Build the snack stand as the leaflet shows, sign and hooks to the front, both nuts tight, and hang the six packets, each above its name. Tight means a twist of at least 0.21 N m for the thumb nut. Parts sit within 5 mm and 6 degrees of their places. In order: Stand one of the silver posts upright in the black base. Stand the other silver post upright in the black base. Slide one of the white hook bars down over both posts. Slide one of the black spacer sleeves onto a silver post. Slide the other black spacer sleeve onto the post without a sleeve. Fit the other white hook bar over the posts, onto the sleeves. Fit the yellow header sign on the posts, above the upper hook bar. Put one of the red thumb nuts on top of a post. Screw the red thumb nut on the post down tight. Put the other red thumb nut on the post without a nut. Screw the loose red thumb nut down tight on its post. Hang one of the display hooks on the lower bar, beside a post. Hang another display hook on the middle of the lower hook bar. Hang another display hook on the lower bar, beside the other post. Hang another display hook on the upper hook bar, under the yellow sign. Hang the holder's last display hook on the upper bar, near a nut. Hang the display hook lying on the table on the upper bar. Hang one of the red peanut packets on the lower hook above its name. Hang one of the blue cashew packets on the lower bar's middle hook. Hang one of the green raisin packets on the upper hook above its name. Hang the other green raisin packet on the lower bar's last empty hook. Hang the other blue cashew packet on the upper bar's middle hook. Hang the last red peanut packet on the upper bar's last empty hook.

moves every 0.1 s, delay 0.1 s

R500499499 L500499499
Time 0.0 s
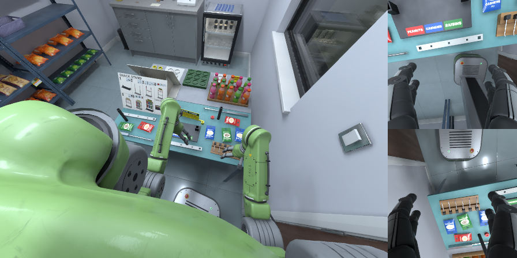C559 R556667299500600500409500542126t518426647i518574647m482574647r482426647e548628226 L476668336500600500591500458126t518574647i518426647m482426647r482574647e459625264

hold
Re500499500 Le500507502
hold
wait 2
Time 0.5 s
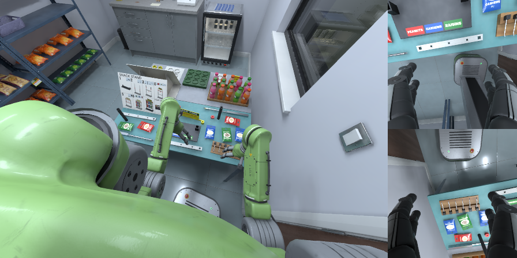C559 R556666299500600499409500542126t518426647i518574647m482574647r482426647e548626226 L476667336500600500591500458126t518574647i518426647m482426647r482574647e459626265

hold
hold
B501501501
B507505504
B517512508
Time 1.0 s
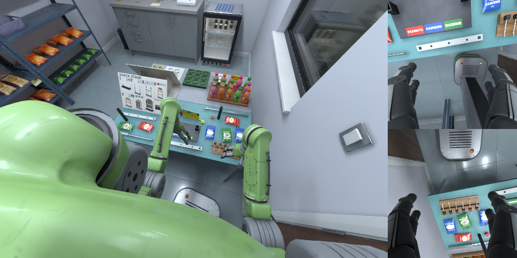C559 R556666299500600499409500542126t518426647i518574647m482574647r482426647e548626226 L476667336500600500591500458126t518574647i518426647m482426647r482574647e459626265

B528519513
B538526518
B546532523
B551536525
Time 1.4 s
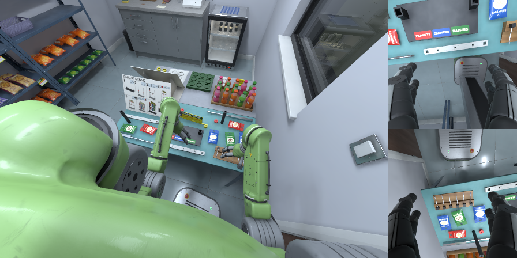C559 R556666301500600500409500542126t518426647i518574647m482574647r482426647e548627229 L475667338500600501591500458126t518574647i518426647m482426647r482574647e458626268

B553538526
B552537526
R499499496 B550536526
B545532523
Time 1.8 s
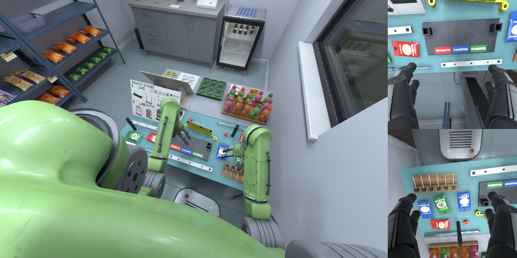C559 R556666299500600499409500542126t518426647i518574647m482574647r482426647e548626225 L476668336500600500591500458126t518574647i518426647m482426647r482574647e459626263

B538527519
B530521515
B520514510
B509506505
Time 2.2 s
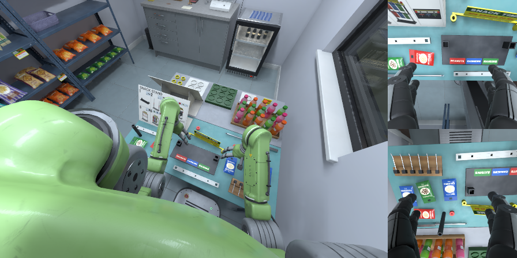C560 R556666298500600499409501542126t518426647i518574647m482574647r482426647e549626224 L476668335500600500591500458126t518574647i518426647m482426647r482574647e459626262

hold
hold
hold
hold
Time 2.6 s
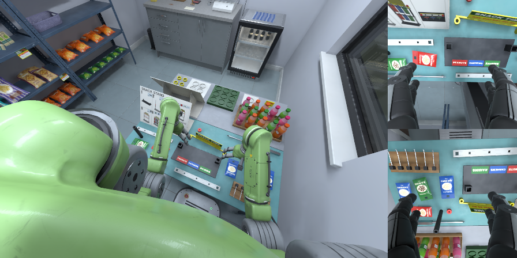C559 R556666298500600500409500542126t518426647i518574647m482574647r482426647e548626225 L476667336500600500591500458126t518574647i518426647m482426647r482574647e459626264

hold
hold
hold
hold
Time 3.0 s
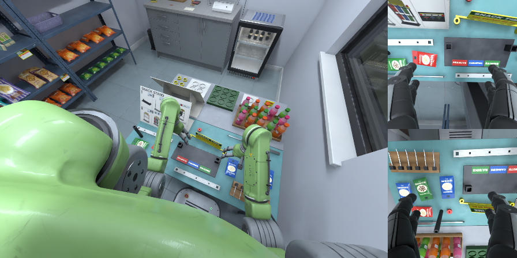C559 R556666299500600499409500542126t518426647i518574647m482574647r482426647e548626226 L476668336500600500591500458126t518574647i518426647m482426647r482574647e459626264

hold
L500499497
R503500501500502500500t500505500i500495500m500495500r500505500 L497499499500502500500t500495500i500505500m500505500r500495500
R508500506500505500500t500510500i500490500m500490500r500510500 L491500499500505500500t500489500i500511500m500511500r500489500
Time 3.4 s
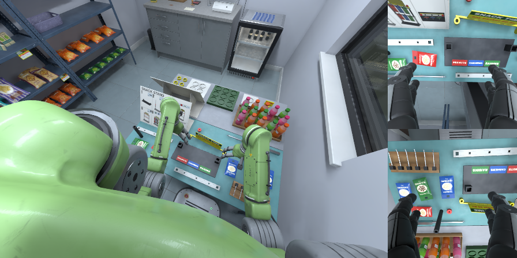C559 R556666299500600499409500542126t518426647i518574647m482574647r482426647e548627226 L476667336500600500591500458126t518574647i518426647m482426647r482574647e459626265

R514500510500509500500t500511500i500489500m500489500r500511500e502496509 L483500499500509500500t500488500i500512500m500512500r500488500e499498495
R520501513500514500500t500510500i500489500m500489500r500511500 L477500498500513500500t500490500i500511500m500511500r500489500e499498495
R524502514500516500500t500507500i500489500m500489500r500511500 L473500498500516500500t500494500i500511500m500511500r500489500e499498495
R524503513500517500500t500505500i500489500m500489500r500511500 L471501497500517500500t500495500i500511500m500511500r500489500e500501496
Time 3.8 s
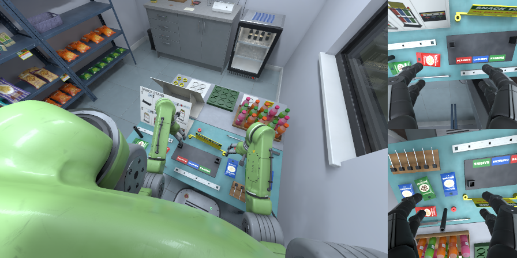C559 R562667303500600499416500554107t518439647i518561647m482561647r482439647e550626230 L469668336500600500585500447106t518561647i518439647m482439647r482561647e459626263

R523501513501517499500t500505500i500489500m500489500r500511500 L469499497500517501500t500495500i500511500m500511500r500489500e500500498
R523501513501517499500t500506500i500489500m500489500r500511500 L469499498500517501500t500494500i500511500m500511500r500489500e500499499
R524501514501516500500t500507500i500489500m500489500r500511500 L469500499500517500500t500492500i500511500m500511500r500489500
R524500516501516500500t500508500i500489500m500489500r500511500 L469502499500517500500t500492500i500511500m500511500r500489500
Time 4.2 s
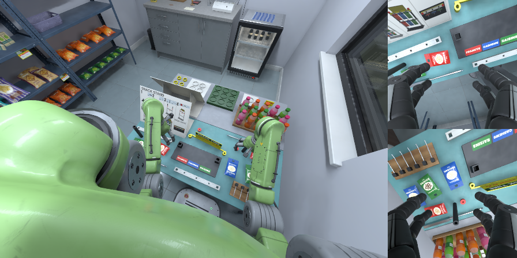C559 R572667309500600499432500573086t518446647i518548647m482548647r482452647e553627238 L456667336501600500569500427085t518554647i518452647m482452647r482548647e458625262

R524500516500517499500t500509500i500489500m500489500r500511500e510496519 L469502498500517501500t500491500i500512500m500512500r500488500
R524501514500517499500t500509500i500488500m500488500r500512500 L470502498501516501500t500491500i500512500m500512500r500488500e499501503
R525501513501517499500t500509500i500488500m500488500r500512500 L470501497501516501500t500491500i500511500m500512500r500488500
R525500514501517500500t500510500i500494500m500494500r500506500 L470500495500517501500t500490500i500506500m500506500r500494500
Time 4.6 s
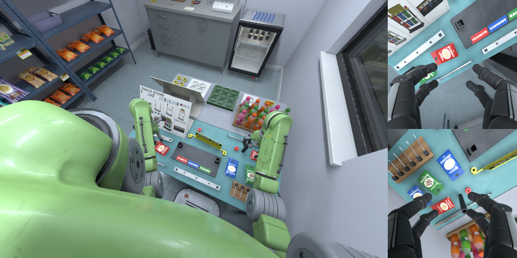C559 R582668315499600499451501587062t518457647i518535647m482535647r482465647e557626245 L443668336501600500549500413061t518543647i518466647m482466647r482534647e458626263

R525499515501516500500t500512499i500495499m500495499r500505499 L470500495500517501500t500488500i500504500m500504500r500496500
R523500514500516499500i500498499m500498499r500502499 L469501496500517501500t500495499m500502499
R523501514500517499500t500507498i500485496m500485496r500515496 L469501498500517501500t500492498i500515496m500514496r500486496
R523502516501517499500t500501500i500499500m500499500r500501500 L471502498500516500500t500498500i500501500m500501500r500499500
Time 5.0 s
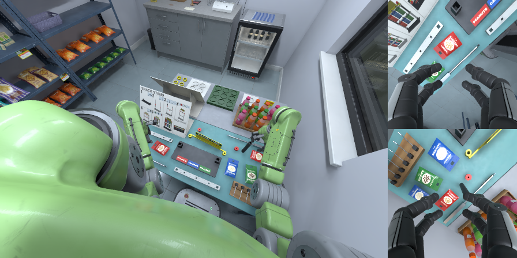C559 R593668321499600499474501597041t518470646i518527646m482527646r482473646e563625254 L430668335501600500526500403042t518531647i518473647m482473647r482527647e457627266

R523502517501517500500t500502500i500497500m500497500r500503500 L471501497500516500500t500495499i500505498m500505499r500495498e493498508
R523502516501516500500t500502501i500506502m500506502r500494502e508496511 L470501497500517501500t500498501i500494502m500494502r500506502e493497508
R524501515501516499500 L470501496500517501500i500496501r500504501
R524501514501517500500 L471501495500517501500t500500501
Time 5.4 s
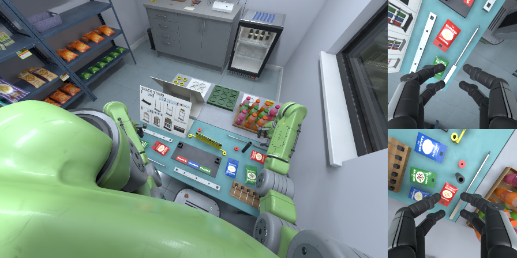C559 R603669328499600499499501600034t518473646i518523646m482523646r482477646e569623261 L418669335501600500502500400031t518526646i518478646m482478646r482522645e454627270

R525501515501517500500 L470501496500517501500m500498500
R524501515501517500500 L470502496500517501500
R522501515501516499500 L471501497500516501500
R520501512501514499500 L474500497500514500500
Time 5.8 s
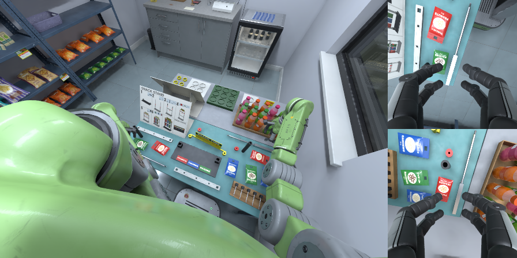C559 R613670335499600500524501597035t518474646i518526647m482526647r482475647e576618269 L405670334501600500477500403035t518526647i518475647m482474647r482525647e449629275

R516500509501511499500 L479500498501511500500
R512499506501508500500 L484500498501508501500
R508500503501505500500 L490499499500506501500
R504500500500503500500 L496498499
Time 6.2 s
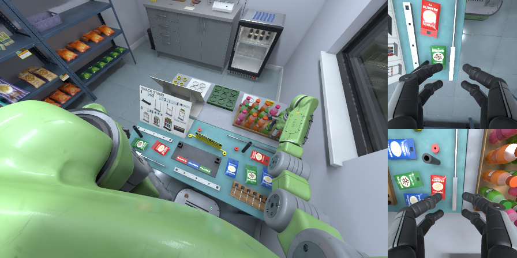C559 R621670339499600500540500592035t518474646i518526647m482526647r482474647e581614273 L395671333501600500460500408035t518526647i518475647m482474647r482525647e445629277

hold
R500499499
hold
hold
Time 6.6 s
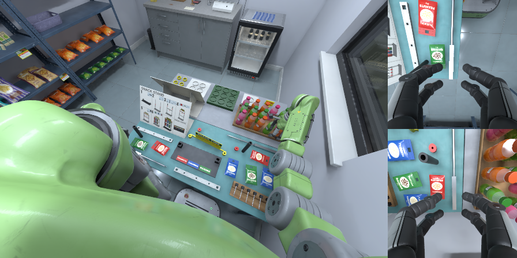C559 R622670340499600500542500591035t518474646i518526647m482526647r482474647e581613274 L394670334500600500458500409035t518526647i518475647m482474647r482525647e444629278

hold
R500499498
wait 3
R500502498 L500502498
R500507498e500508500 L500507498e500510501
R500513498e500515500 L500512499e499516501
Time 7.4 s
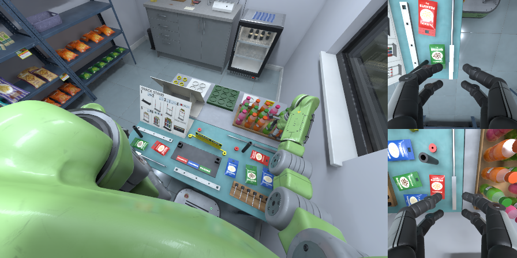C559 R622671339499600500542500591035t518474646i518526647m482526647r482474647e581613274 L394671334500600500458500409035t518526647i518475647m482474647r482525647e444629278

R500518499e500520500 L500518499e500520501
R500522500e500523501 L500522499e500523501
R500527499e500527501 L500527499e500528500
R500530499e500527500 L500530499e500529500
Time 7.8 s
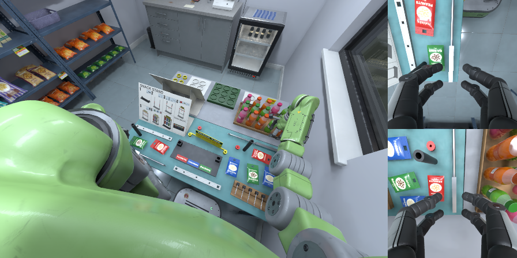C559 R622671339499600500542500591035t518474646i518526647m482526647r482474647e581614274 L394671333500600500458500409035t518526647i518475647m482474647r482525647e444630278

R500529499e500524500 L500529499e501527500
R500525498e500522500 L500525499e501524500
R500521498e500522500 L500521499e500522500
R500521498e500522500 L500521498e500522500
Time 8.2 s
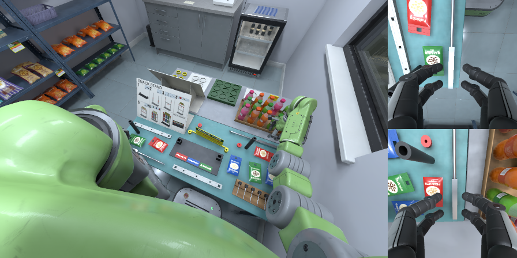C559 R622673339499600500542500591035t518474646i518526647m482526647r482474647e581615274 L394673334500600500458500409035t518526647i518475647m482474647r482525647e444631278

R500521499e500521500 L500521499e500522500
R500521499e500521501 L500521499e500522500
R500521499e500521501 L500521499e500522500
R500520499e500521500 L500520499e500521500
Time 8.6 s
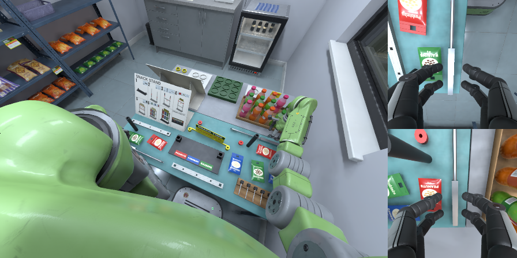C559 R622673339499600500542500591035t518474646i518526647m482526647r482474647e581615274 L394673334500600500458500409035t518526647i518475647m482474647r482525647e444631278

R500520499e500521500 L500520499e500521500
R500520499e500521500 L501520499e500521500
R500520499e500521500 L501520499e500522500
R500520499e500521500 L500521499e500522500
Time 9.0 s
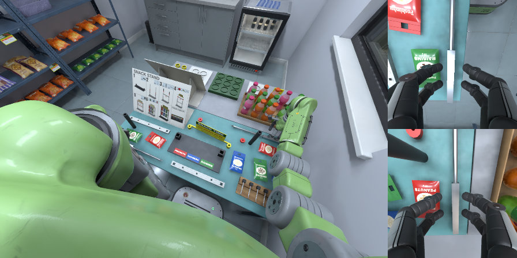C559 R622673339499600500542500591035t518474646i518526647m482526647r482474647e581615274 L394673334500600500458500409035t518526647i518475647m482474647r482525647e444631278

R500519499e500521500 L500519499e500521501
R500515499e500519501 L500514499e499518501
R500509499e500512501 L500508499e499512501
L500503499
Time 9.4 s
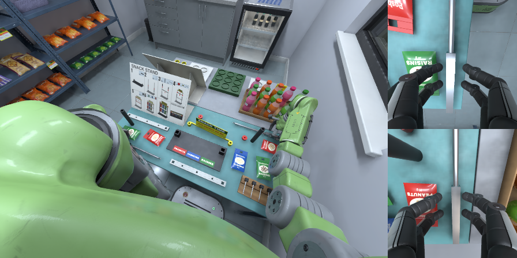C559 R622672339499600500542500591035t518474646i518526647m482526647r482474647e581615274 L394672334500600500458500409035t518526647i518475647m482474647r482525647e444631278

hold
hold
hold
hold
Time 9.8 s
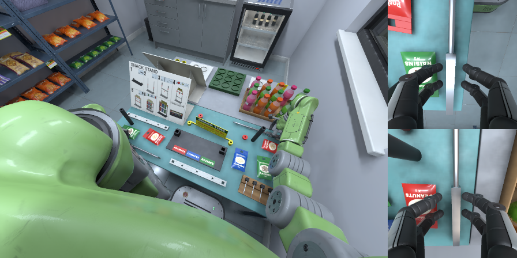C559 R622671340499600500542500591035t518474646i518526647m482526647r482474647e581615274 L394671334500600500458500409035t518526647i518475647m482474647r482525647e444631279

R501500499
R502501499 L501502499
R503502499 L502504499
R503503500 L502504500
R504503500 L502503500
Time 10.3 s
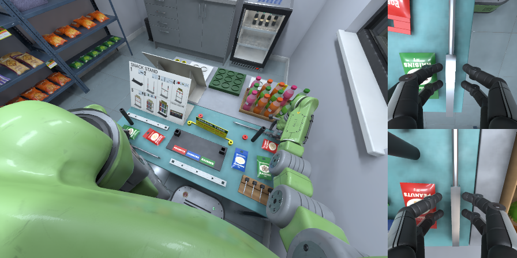C559 R622672340499600500542500591035t518474646i518526647m482526647r482474647e582614274 L395673334500600500458500409035t518526647i518475647m482474647r482525647e444631278

R504503500 L502504500501501500500
R503504499 L501505499
R502505499 L501505499
R501505499 L500504500
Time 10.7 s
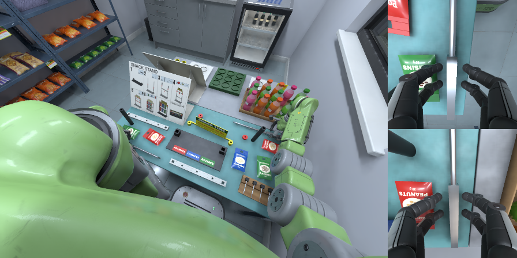C559 R624674340499600500542501591035t518474646i518526647m482526647r482474647e583614275 L395675334500600500457500410035t518526647i518475647m482474647r482525647e445632278

R500505499 L501504500
R500506499 L500505499
R500506499 L500505498
R499505498 L500505498
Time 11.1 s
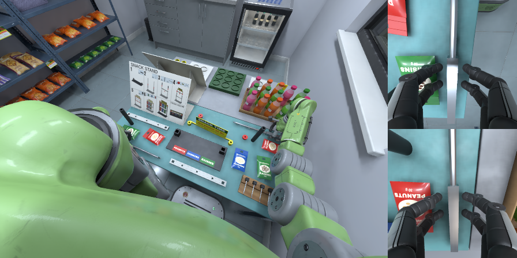C559 R624677340499600500542500591035t518474646i518526647m482526647r482474647e583614275 L395677334500600500457500410035t518526647i518475647m482474647r482525647e445633277

R499505498 L501504499
R500505499 L500504500
R500504499 L500504500
hold
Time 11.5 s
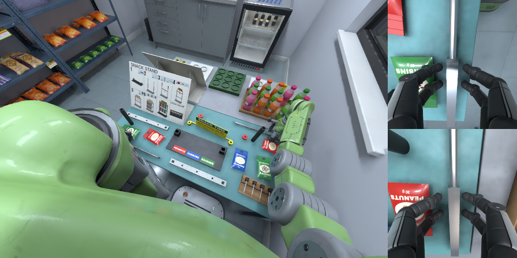C559 R624679340499600500542501591035t518474646i518526647m482526647r482474647e583614275 L395679334500600500457501410035t518526647i518475647m482474646r482525647e445634277

R500500499
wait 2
R500500500t500504500i500495500m500495500r500505500 Lt500495500i500505500m500504500r500496500
R501499501t500505500 L501499500m500505500r500495500
Rt500505500i500494500m500495500r500505500 Lt500494500i500505500
